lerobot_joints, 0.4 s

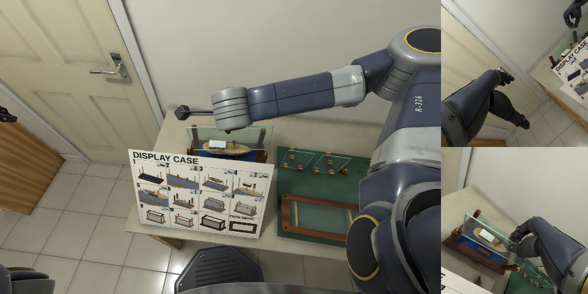R joints 27 97 -99 114 54 -89 100, 461 -86 1088, 3 -7 -100, 98 -18 5, 0, tips 14 40 125, 23 55 126, 7 54 126, -10 42 58, -22 41 53. L joints 93 68 -43 101 99 -95 -26, 382 407 1231, 18 -11 -98, -85 49 -21, 96, tips 15 12 123, 21 -106 124, 4 -106 125, -13 -107 122, -28 -104 102. Torso joints 690. Base. Head -9 56. Camera 103 -9 1538, 54 -8 -83, -15 -99 0
{"right_j1.pos": 26.6, "right_j2.pos": 96.6, "right_j3.pos": -98.9, "right_j4.pos": 113.6, "right_j5.pos": 53.6, "right_j6.pos": -88.8, "right_j7.pos": 99.9, "right_grip.pos": 0, "right_thumb_x.pos": 14.3, "right_thumb_y.pos": 40.2, "right_thumb_z.pos": 125.0, "right_index_x.pos": 23.1, "right_index_y.pos": 54.6, "right_index_z.pos": 125.8, "right_middle_x.pos": 6.7, "right_middle_y.pos": 54.4, "right_middle_z.pos": 125.8, "right_ring_x.pos": -10.2, "right_ring_y.pos": 42.2, "right_ring_z.pos": 57.6, "right_little_x.pos": -22.0, "right_little_y.pos": 40.9, "right_little_z.pos": 52.6, "left_j1.pos": 92.6, "left_j2.pos": 68.3, "left_j3.pos": -43.3, "left_j4.pos": 101.3, "left_j5.pos": 99.1, "left_j6.pos": -94.9, "left_j7.pos": -25.7, "left_grip.pos": 100, "left_thumb_x.pos": 15.0, "left_thumb_y.pos": 12.0, "left_thumb_z.pos": 123.1, "left_index_x.pos": 21.1, "left_index_y.pos": -105.7, "left_index_z.pos": 124.2, "left_middle_x.pos": 4.0, "left_middle_y.pos": -106.2, "left_middle_z.pos": 125.3, "left_ring_x.pos": -12.5, "left_ring_y.pos": -106.9, "left_ring_z.pos": 121.5, "left_little_x.pos": -28.1, "left_little_y.pos": -104.4, "left_little_z.pos": 102.2, "t1.pos": 689.9, "forward.pos": 0.0, "left.pos": 0.0, "turn_left.pos": 0.0, "pan.pos": -8.5, "tilt.pos": 56.5}

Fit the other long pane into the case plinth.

{"right_j1.pos": 24.5, "right_j2.pos": 95.5, "right_j3.pos": -101.3, "right_j4.pos": 112.3, "right_j5.pos": 52.4, "right_j6.pos": -89.8, "right_j7.pos": 99.7, "right_grip.pos": 0, "right_thumb_x.pos": 14.4, "right_thumb_y.pos": 47.5, "right_thumb_z.pos": 122.9, "right_index_x.pos": 22.9, "right_index_y.pos": 51.1, "right_index_z.pos": 124.3, "right_middle_x.pos": 6.0, "right_middle_y.pos": 50.6, "right_middle_z.pos": 124.2, "right_ring_x.pos": -10.2, "right_ring_y.pos": 42.2, "right_ring_z.pos": 58.6, "right_little_x.pos": -21.7, "right_little_y.pos": 40.7, "right_little_z.pos": 52.6, "left_j1.pos": 92.6, "left_j2.pos": 68.3, "left_j3.pos": -43.3, "left_j4.pos": 101.3, "left_j5.pos": 99.2, "left_j6.pos": -94.9, "left_j7.pos": -25.8, "left_grip.pos": 100, "left_thumb_x.pos": 15.0, "left_thumb_y.pos": 12.0, "left_thumb_z.pos": 123.1, "left_index_x.pos": 21.1, "left_index_y.pos": -105.7, "left_index_z.pos": 124.2, "left_middle_x.pos": 4.0, "left_middle_y.pos": -106.2, "left_middle_z.pos": 125.3, "left_ring_x.pos": -12.6, "left_ring_y.pos": -106.9, "left_ring_z.pos": 121.5, "left_little_x.pos": -28.2, "left_little_y.pos": -104.4, "left_little_z.pos": 102.2, "t1.pos": 689.9, "forward.pos": 0.1, "left.pos": -0.2, "turn_left.pos": 0.0, "pan.pos": -8.5, "tilt.pos": 56.5}
